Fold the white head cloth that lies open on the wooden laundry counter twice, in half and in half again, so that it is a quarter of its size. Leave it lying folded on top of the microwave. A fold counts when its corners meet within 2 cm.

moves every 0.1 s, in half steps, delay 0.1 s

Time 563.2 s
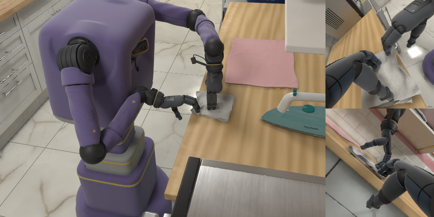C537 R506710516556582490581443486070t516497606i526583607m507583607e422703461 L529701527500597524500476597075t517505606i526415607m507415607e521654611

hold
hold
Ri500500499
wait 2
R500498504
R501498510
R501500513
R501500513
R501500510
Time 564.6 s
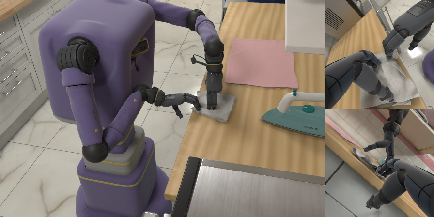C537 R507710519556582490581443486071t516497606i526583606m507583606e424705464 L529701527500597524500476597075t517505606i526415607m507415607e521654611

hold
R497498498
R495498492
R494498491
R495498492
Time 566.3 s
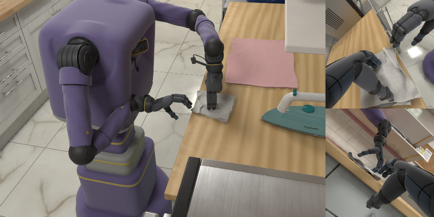C537 R498709518577562487561422490070t516497606i526583607m507583607e411704461 L529701527500597524500476597075t517505606i526414606m507414606e521654611

R484508506
hold
hold
hold
R513490499491504506500 Li500500501
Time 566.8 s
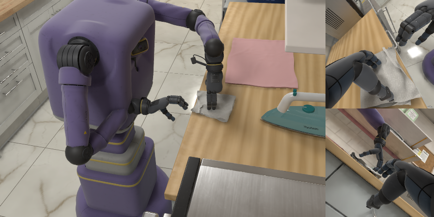C537 R497710519578561487560421490070t516497606i526583607m507583607e409704461 L529701527500597524500476597075t517505606i526414606m507414606e521654611

R524482499483510515500
R529482499480512520500
R523486501480510520500
R519492500481508519500
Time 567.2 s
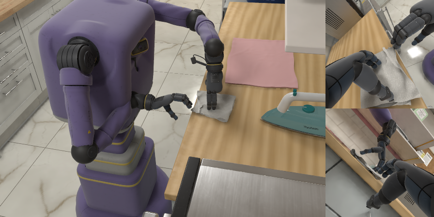C537 R502708518570567474568427495070t516497606i526583607m507583607e416707467 L529701527500597524500476597075t517505606i526414607m507414607e521654611

R514500500485508516500
R510510499489504510500
R504516500495502504500
R500512500
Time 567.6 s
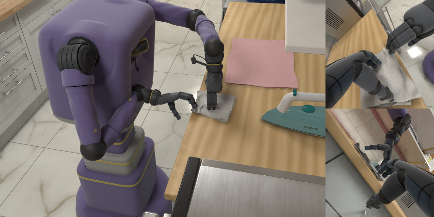C537 R505709517562570464575434499070t516497606i526583607m507583607e420708470 L529701527500597524500476597075t517505606i526415607m507414607e521654611

Li500500499
hold
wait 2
R497500501
R497504501
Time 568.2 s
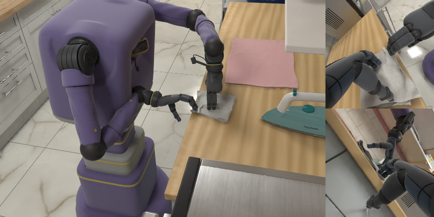C537 R505711517561570464575434498070t516497606i526583607m507583607e419708470 L529701527500597524500476597075t517505606i526414606m507414606e521654611

R499504502
R499504502 Li500500501
R499506502
R499506502i500499500
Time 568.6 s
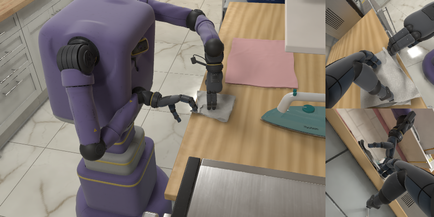C537 R505712517561570464575434498071t516497606i526584607m507584607e419708470 L529701527500597524500476597075t517505606i526414606m507414606e521654611

hold
Rm500498500
Ri500497500
hold
Ri500496500 L499500502
L499488502
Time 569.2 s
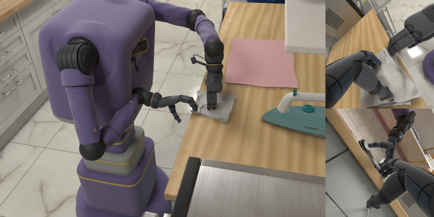C537 R505712517562570464574433498072t516497606i526585606m507585606e419708470 L529701527500597524500476597075t517505606i526414607m507414607e521654611

L497476505i500500499
Ri500495501 L489472514
R497504501 L482476529i500501500
Ri500495501 L475484539
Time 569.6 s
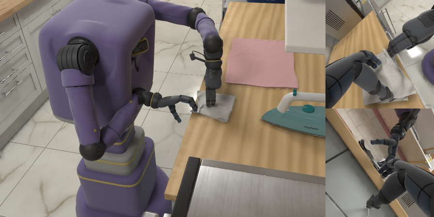C537 R505712517562570464574433498072t516497606i526585606m507585606e419709470 L528697529500597525500475597075t517505606i526414606m507414606e522653613

L471494546
Ri500494501 L473504539
L479512529
Ri500493501 L488518516
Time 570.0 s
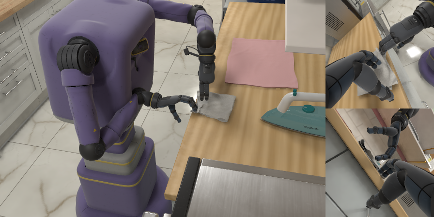C537 R505712517562570464574433498072t516497606i526585606m507585606e419708470 L522697538501597525500475597075t517505606i526415607m507415607e523654623

L496520507
L499512502
Ri500492501
hold
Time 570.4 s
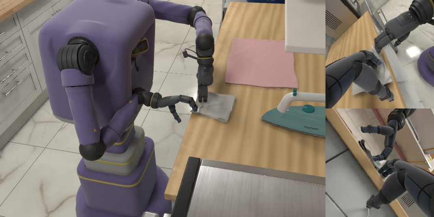C537 R505712517562570464574433498072t516497606i526584606m507584606e419708470 L522700539500597525500475597075t517505606i526415607m507415607e523655624

hold
Ri500492501
hold
Ri500491501 L498498499
hold
L498498499
Ri500491501
hold
Ri500490501
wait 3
L497500501
hold
Ri500490501 L500500504
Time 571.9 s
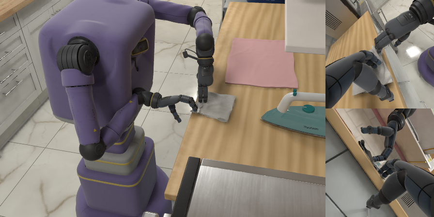C537 R505712517562570464574433498071t516497606i526584606m507584606e419708470 L522700539500597525500475597075t517505606i526415607m507415607e523656623

L499498509
L500498512
Ri500489501 L500500512
L501500510
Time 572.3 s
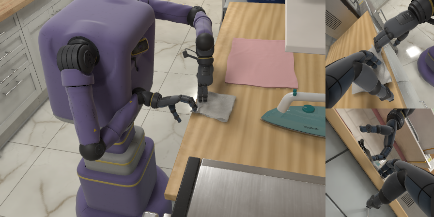C537 R505712517562570464574433498071t516497606i526584607m507584607e419708470 L522700540500597525500475597075t517505606i526415607m507415607e523656625

L501500510
hold
hold
hold
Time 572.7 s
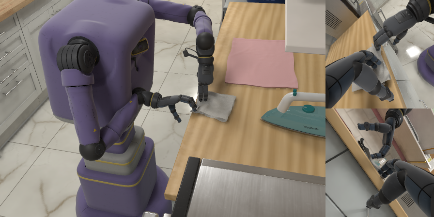C537 R505712517562570464574433498071t516497606i526583607m507583607e419708470 L522700542500597525500475597075t517505606i526414607m507414607e522656626

L500488500
Ri500489500 L502478497
L506474487
L510478478
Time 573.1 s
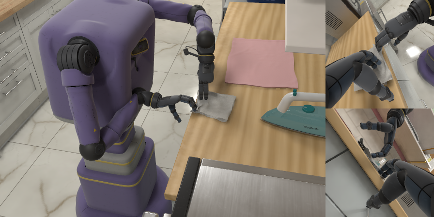C537 R505712517562570464574433498070t516497606i526583606m507583606e419708470 L523697540500597525500475597075t517505606i526415607m507415607e523654625

L514482466
L518486461
L516492463
L513496468500498500500
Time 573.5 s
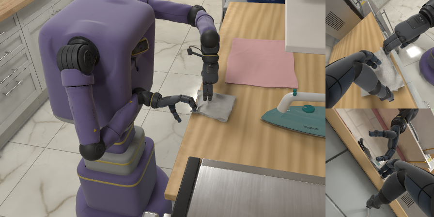C537 R505712517562570464574433498070t516497606i526583606m507583606e419708470 L527695534500597525500475597075t517505606i526415607m507415607e523653619

L511502471
L507506474
L502504485
L500500496
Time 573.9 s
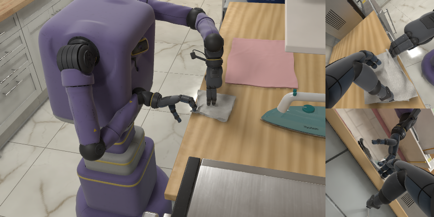C537 R505712517562570464574433498070t516497606i526583606m507583606e419708470 L529696527500597525500475597075t517505606i526415607m507415607e522653611

Ri500490501
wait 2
L499504502
L499512502
L499514502
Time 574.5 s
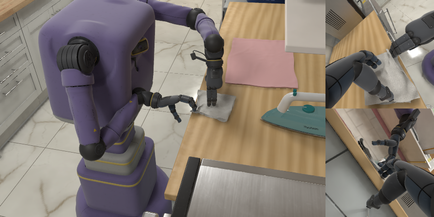C537 R505712517562570464574433498070t516497606i526583607m507583607e419708470 L529696527500597525500475597075t517505606i526415607m507415607e522653611

L497512501
L497508501
L497506501
hold
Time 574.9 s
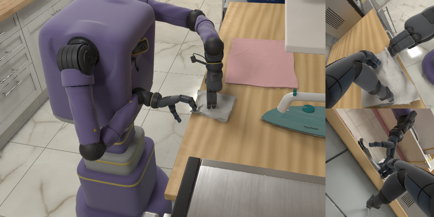C537 R505712517562570464574433498070t516497606i526583607m507583607e419708470 L529700527500597525500475597075t517505606i526415607m507415607e521655611

hold
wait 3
L499500502
hold
L499502502
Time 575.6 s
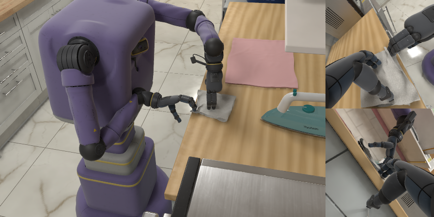C537 R505712517562570464574433498070t516497606i526583607m507583607e419708470 L529700527500597525500475597075t517505606i526415607m507415607e521655611

hold
hold
Li500499500
Li500499500
hold
hold
L499502502
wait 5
Ri500489501
hold
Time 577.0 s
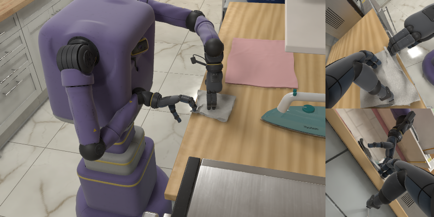C537 R505712517562570464574433498070t516497606i526583607m507583607e419708470 L529701527500597524500476597075t517505606i526415607m507415607e521655611

hold
R497496501502498501500
R494494501504496500500
R490492501510490499500i500491500
R488490500517486496500
R486488500521484492500i500494500
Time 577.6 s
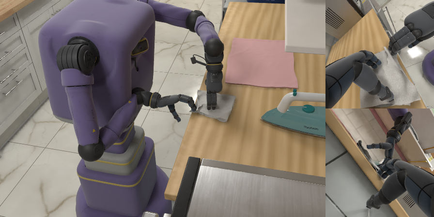C537 R503711518565571472574432498066t516497606i526579607m507579607e416707466 L529701527500597524500476597075t517505606i526415607m507415607e521655611

R485492502523486491500i500501500
R482496503518492490500i500504500
R481500504514496490500
R478504505508502491500
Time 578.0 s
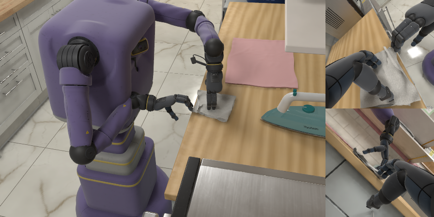C537 R501710518570570487570429494068t516497606i526580607m507580607e412704462 L529701527500597524500476597075t517505606i526415607m507415607e521655611

R480504506504506493500i500501500
R487502506500506496500
hold
hold
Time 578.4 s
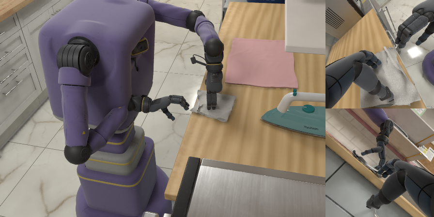C537 R497711519573567488566426490070t516497606i526582607m507582607e408705463 L529701527500597524500476597075t517505606i526415607m507415607e521655611

Li500499499
hold
R500502500
R500508500 Li500499500m500499500
R501510498
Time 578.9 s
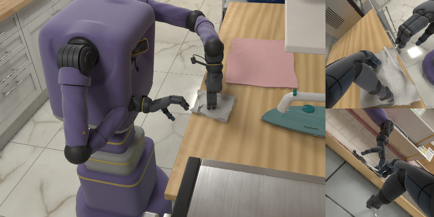C537 R497712519573567487566425490070t516497606i526583607m507583607e408705464 L529701527500597525500475597075t517505606i526415606m507415606e521655611

R502510501
R502510501
R502510501
R506506499e510498495
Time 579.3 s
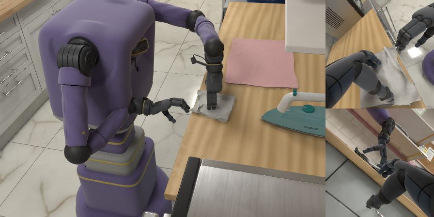C537 R498714519573567487566426490070t516497606i526583607m507583607e408705464 L529701527500597525500475597075t517505606i526415606m507415606e521655611

R509502496
R508496498
R503490499
R502488501
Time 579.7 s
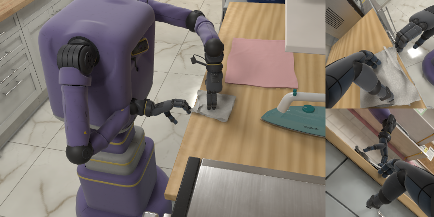C537 R500714518573567487566425490070t516497606i526583607m507583607e409705463 L529701527500597525500475597075t517505606i526415606m507415606e521655611

R503488499
R503488499
R506490499
R506490499
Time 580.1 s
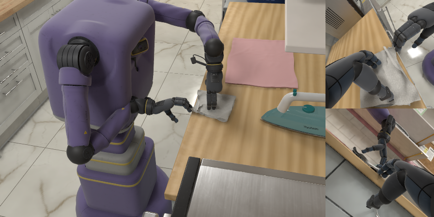C537 R500712518573567487566425490070t516497606i526583607m507583607e410705463 L529701527500597525500475597075t517505606i526415606m507415606e521655611

R506490499
R506492499 Li500499501m500499501
R507496500
R507496500
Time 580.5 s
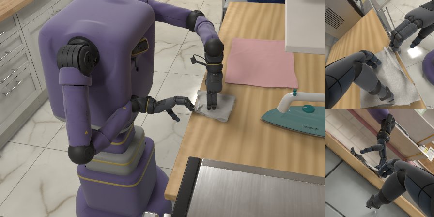C537 R502711518573567487566425490070t516497606i526583607m507583607e412705463 L529701527500597524500476597075t517505606i526415607m507415607e521655611

R506496499 Li500499500
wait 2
R499498502 Lm500499499
Li500499499
hold
R502496501
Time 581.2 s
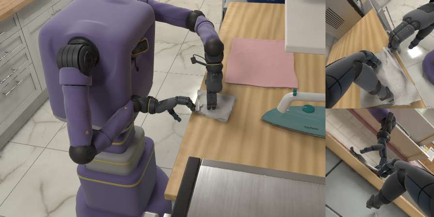C537 R503711517573567487566425490070t516497606i526583607m507583607e412705463 L529701527500597524500476597075t517505606i526415606m507415606e521655611

R506492499
R507492500
R506492499
R506494499
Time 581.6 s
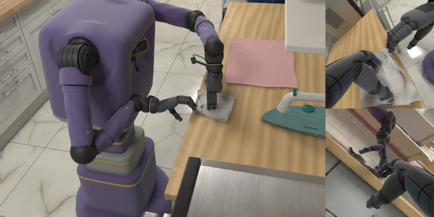C537 R505710517573567487566425490070t516497606i526583607m507583607e413705463 L529701527500597524500476597075t517505606i526414606m507414606e521655611

R506494499
R507496500
R507496500
R506500499
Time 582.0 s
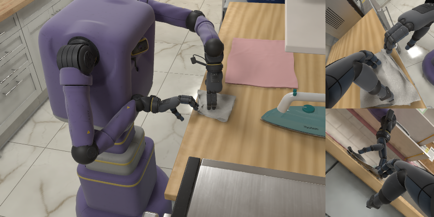C537 R507709516573567487566425490070t516497606i526583607m507583607e415705463 L529701527500597525500475597075t517505606i526414606m507414606e521655611

R504504500 Li500499501m500499501
R503508499
R500508500
Li500499500
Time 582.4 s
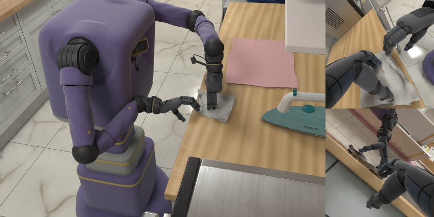C537 R508711516573567487566425490070t516497606i526583607m507583607e415705463 L529700527500597524500476597075t517505606i526415607m507415607e521655611

R499500502
hold
hold
Lm500499499
Li500499499
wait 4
R497494501
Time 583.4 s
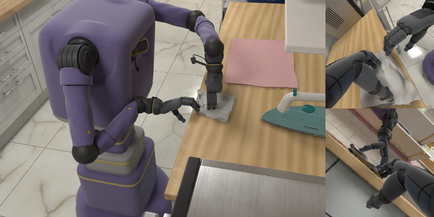C537 R508711516573567487566425490070t516497606i526583607m507583607e415705463 L529701527500597525500475597075t517505606i526414606m507414606e521655611

R497492501
R497490501
R497490501
R497492501
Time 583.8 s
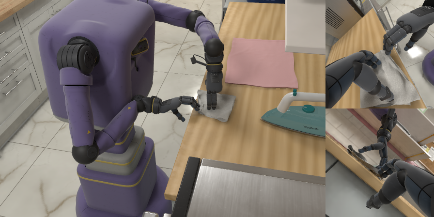C537 R507710516573567487566425490070t516497606i526583607m507583607e415705463 L529701527500597525500475597075t517505606i526414606m507414606e521655611

R500494500 Li500499501m500499501
R503494499
R503492499
R504496500e512496496
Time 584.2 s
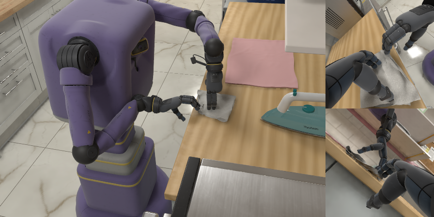C537 R508709516573567487566426490070t516497606i526583607m507583607e415705463 L529701527500597524500476597075t517505606i526415607m507415607e521655611

R504500500
hold
hold
Li500499499m500499499
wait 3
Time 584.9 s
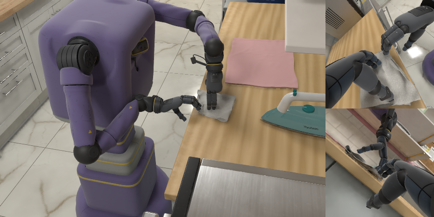C537 R509709516573567487566425490070t516497606i526583607m507583607e416704462 L529701527500597524500476597075t517505606i526414606m507414606e521655611

R500496500
R503496499
R503494499
R503494499
R504494498
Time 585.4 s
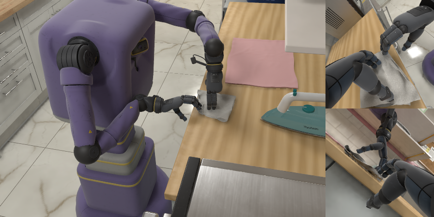C537 R509709515573567487566425490070t516497606i526583607m507583607e417704462 L529701527500597525500475597075t517505606i526414606m507414606e521655611

R506496499
R506498499 Li500499501m500499501
R506498499
R506500499
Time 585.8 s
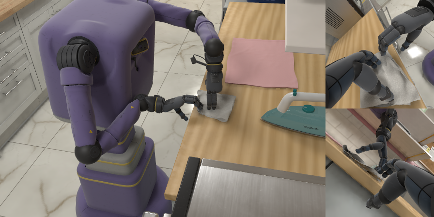C537 R511708515573567487566426490070t516497606i526583607m507583607e418704462 L529701527500597524500476597075t517505606i526414606m507414606e521655611

R503502499
R500504500
R499504502
R499504502
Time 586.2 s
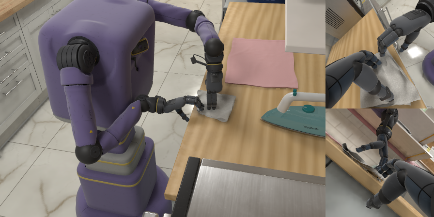C537 R511709515573567487566425490070t516497606i526583607m507583607e418704462 L529700527500597524500476597075t517505606i526415607m507415607e521655611

R499504502 Li500499499m500499499
R497504501
R497502501
hold
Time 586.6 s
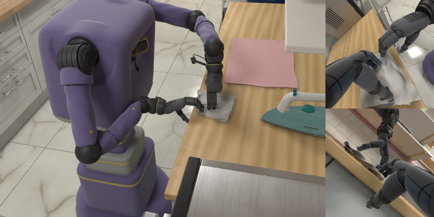C537 R511711515573567487566425490070t516497606i526583607m507583607e417704462 L529701527500597524500476597075t517505606i526414606m507414606e521655611

R499500502
hold
hold
hold
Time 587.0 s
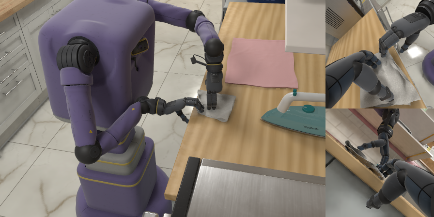C537 R511711515573567487566425490070t516497606i526583607m507583607e417704462 L529701527500597525500475597075t517505606i526414606m507414606e521655611

R497500501
R497502501
Li500500501m500500501
hold
R499498502
hold
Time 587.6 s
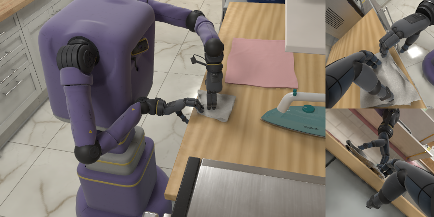C537 R511712515573567487566425490070t516497606i526583607m507583607e417704462 L529701527500597524500476597074t517505606i526415607m507415607e521655611

hold
hold
R499500502
hold
Li500499499m500499499
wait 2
Li500499500
hold
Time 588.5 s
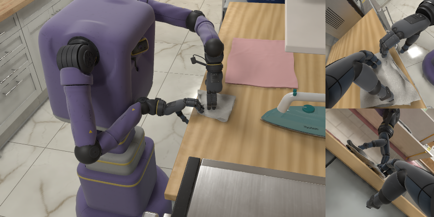C537 R511712515573567487566425490070t516497606i526583607m507583607e417704463 L529701527500597525500475597075t517505606i526414606m507414606e521655611

hold
R499500502
R499502502
Ri500501500
Lm500499501
hold
R498498499
hold
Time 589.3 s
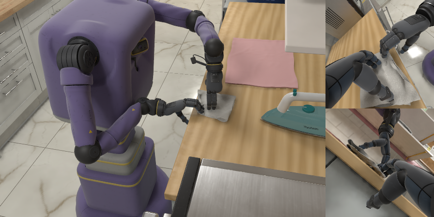C537 R511712515573567487566425490071t516497606i526583606m507583606e417704463 L529701527500597524500476597075t517505606i526414606m507414606e521655611

Li500499500
R499498502
hold
Ri500499500
hold
R499500502
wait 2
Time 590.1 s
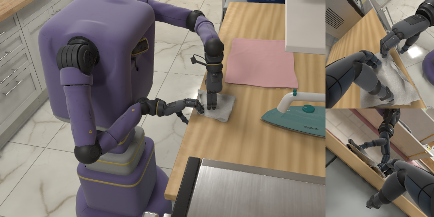C537 R511713515573567487566425490070t516497606i526583606m507583606e417704463 L529701527500597524500476597075t517505606i526414607m507414607e521655611

Lm500499500
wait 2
R497498501
R494498501
R492498502
R492500502
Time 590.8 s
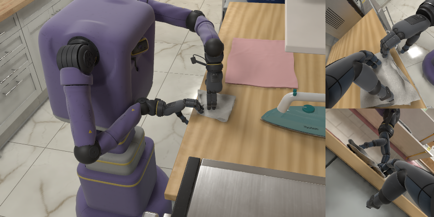C537 R511713515573567487566425490071t516497606i526583606m507583606e416704463 L529701527500597524500476597075t517505606i526415607m507415607e521655611

R493500503
R493498503 Lm500499499
Ri500498501
R496498502
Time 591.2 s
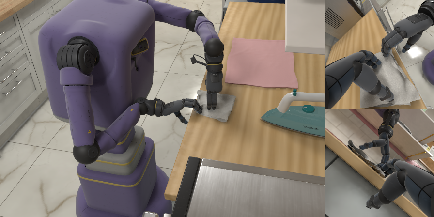C537 R510713515573567487566425490071t516497606i526584606m507584606e416705463 L529701527500597524500476597075t517505606i526414607m507414607e521655611

hold
Ri500497501
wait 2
R496498502
R495498504i500496500
R493498503
R493500503
